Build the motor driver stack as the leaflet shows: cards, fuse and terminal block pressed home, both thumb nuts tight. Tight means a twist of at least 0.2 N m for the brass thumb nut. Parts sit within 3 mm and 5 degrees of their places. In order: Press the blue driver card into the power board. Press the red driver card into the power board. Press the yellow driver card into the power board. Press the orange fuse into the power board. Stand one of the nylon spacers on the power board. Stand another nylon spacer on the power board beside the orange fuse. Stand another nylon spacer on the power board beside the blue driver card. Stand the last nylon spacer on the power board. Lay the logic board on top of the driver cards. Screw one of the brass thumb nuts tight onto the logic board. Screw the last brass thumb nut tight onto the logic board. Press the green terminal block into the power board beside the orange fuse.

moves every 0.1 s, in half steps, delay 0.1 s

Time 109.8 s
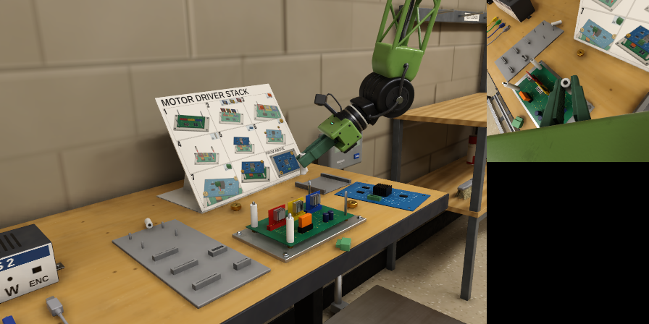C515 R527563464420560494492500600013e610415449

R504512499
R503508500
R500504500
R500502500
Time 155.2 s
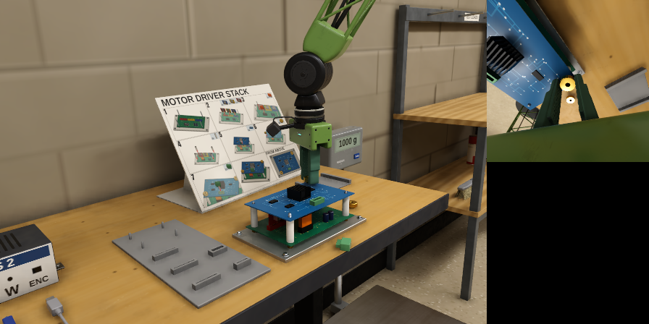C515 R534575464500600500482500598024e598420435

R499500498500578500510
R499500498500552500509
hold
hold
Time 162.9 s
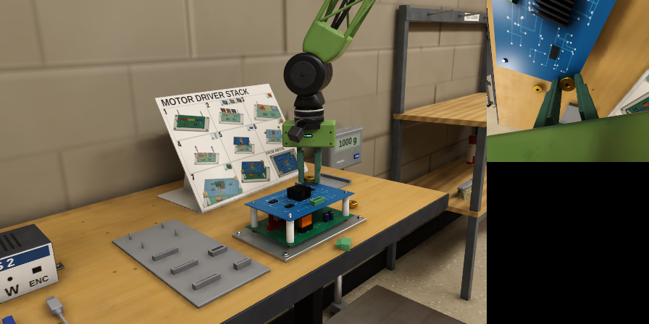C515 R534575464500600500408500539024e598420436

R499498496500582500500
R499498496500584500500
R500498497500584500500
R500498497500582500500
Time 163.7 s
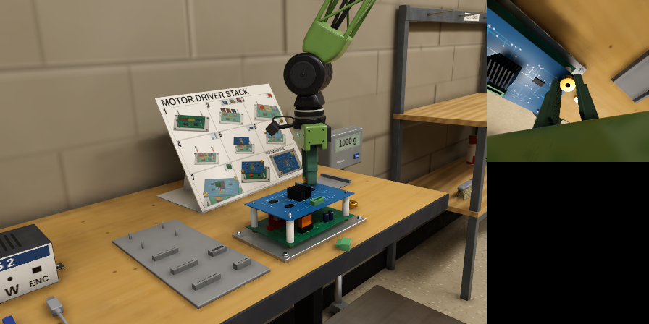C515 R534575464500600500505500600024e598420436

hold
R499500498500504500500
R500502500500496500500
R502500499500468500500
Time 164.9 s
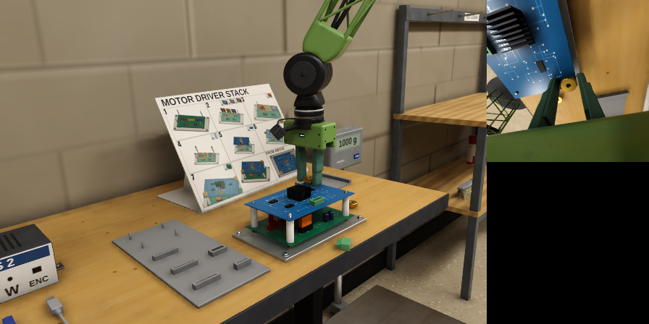C515 R534575464500600500424500565033e598420435

R500500500500418500500
R500500500500418500500
R500500500500418500500
R500500500499418498500
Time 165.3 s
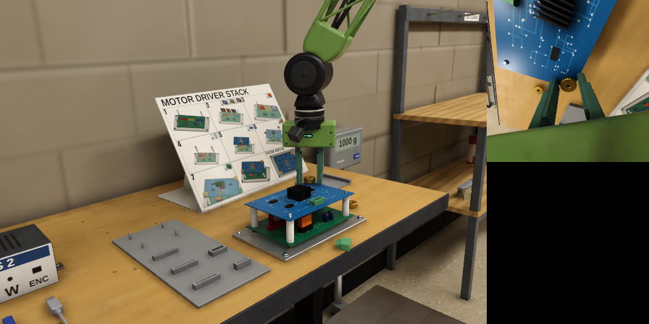C515 R534575464500600501400500510033e598420435

R500500500499418498500
R500500500500418500500
R500500500500416500500
R500500500500416500500
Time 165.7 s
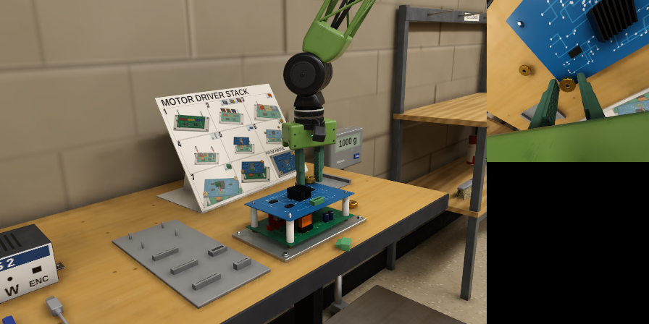C515 R534575464500600500413500451033e598420435

R500500500500418500500
R500500500500418500500
R500500500500418500500
R500500500500418500500
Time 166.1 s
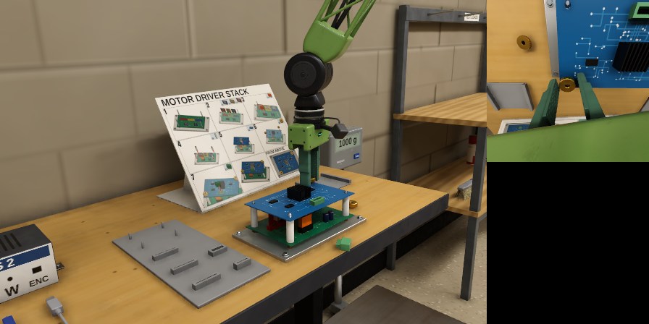C515 R534575464500600500457500410033e598420435

R500500500500418500500
R500500500500418500500
R500500500500418500500
R500500500500418500500
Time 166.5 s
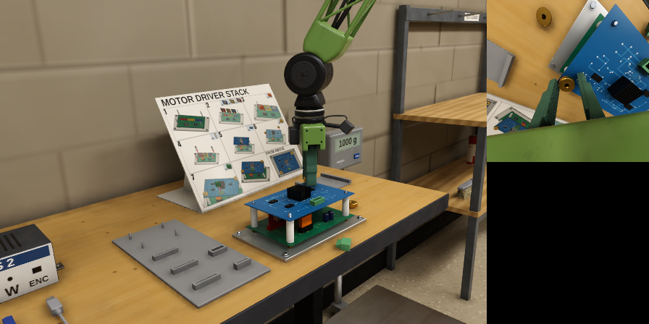C515 R534575464500600500516500401033e598420435

R500500500500418500500
R500500500500418500500
R500500500500418500500
R500500500500416500500
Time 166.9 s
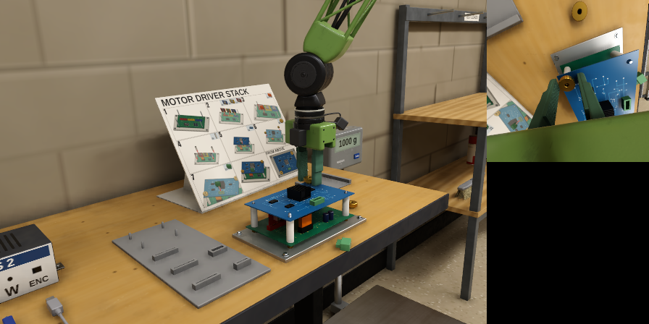C515 R534575464500600500570500428033e598420435

R500500500500416500500
R500500500500418500500
R500500500500418500500
R500500500500418500500
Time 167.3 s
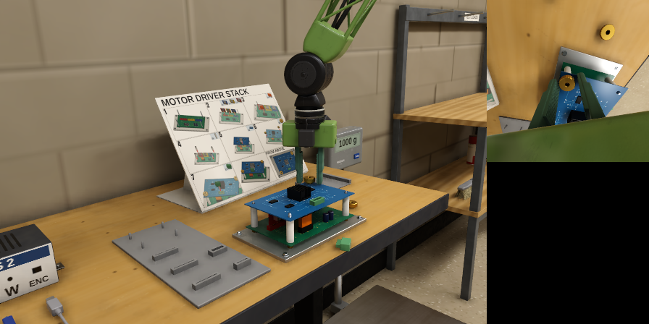C515 R534575464500600500598500482033e598420435

R500500500500418500500
R500500500500420500500
R500500500500444500500
hold
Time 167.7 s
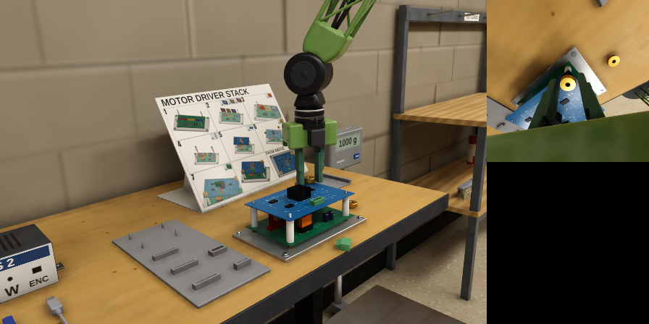C515 R534575464500600500592500539033e598420435

hold
R500500500500500500467
hold
hold
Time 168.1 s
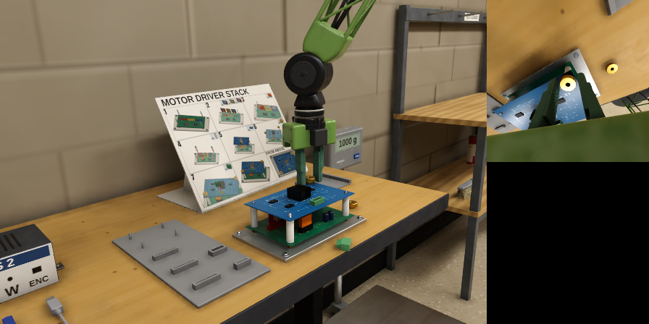C515 R534575464500600500590500543031e598420435

hold
hold
hold
R500498500500534500500
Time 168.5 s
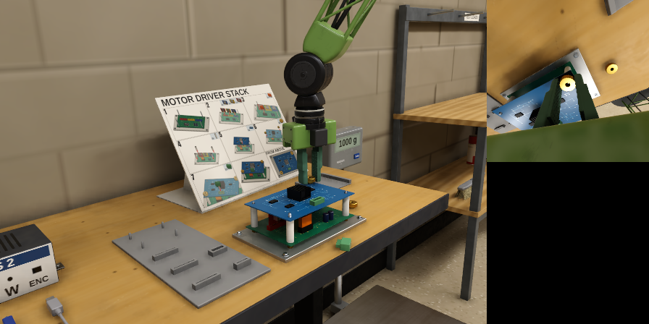C515 R534575464500600500590500543024e598420436

R500498500500568500500
R500498500500582500500
R500498500500582500500
R500498500500582500500
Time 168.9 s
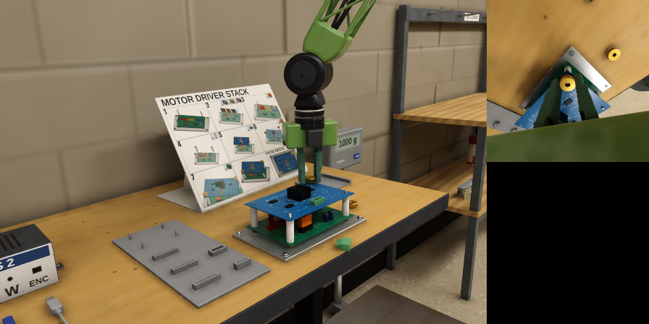C515 R534575464500600500600500498024e598420435

R500500500500584500500
R500500500500584500500
R502500499500582500500
R502500499500582500500
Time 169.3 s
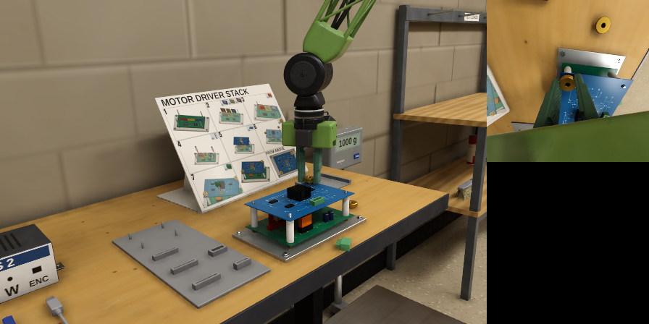C515 R534575464500600500580500440024e598420435

R502498499500582500500
R502498499500582500500
R502498499500582500500
R502498499500584500500
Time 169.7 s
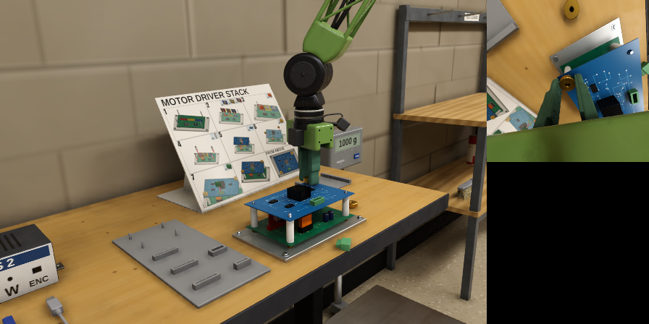C515 R533575464500600500532500405024e598420435

R503500498500584500500
R503500498500582500500
R503500498499582498500
R503500498499582498500
